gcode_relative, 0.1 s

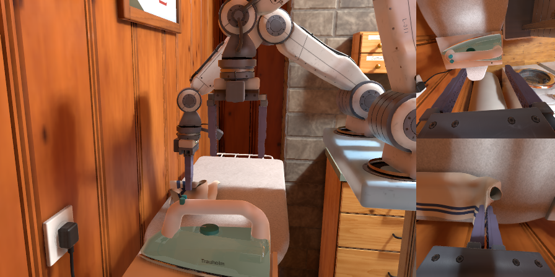R 752 -46 966, 0 3 -100, 1 100 3, 3. L 590 235 1146, -2 0 -100, -100 0 2, 80. Camera 527 915 1319, 17 -96 -21, -98 -17 0

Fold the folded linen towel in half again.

T1 G91 G1 X0.7 Y-11.1 Z11.2 A0.9 B0.0 C0.2 S1.7
T2 G91 G1 X0.0 Y-0.1 Z0.0
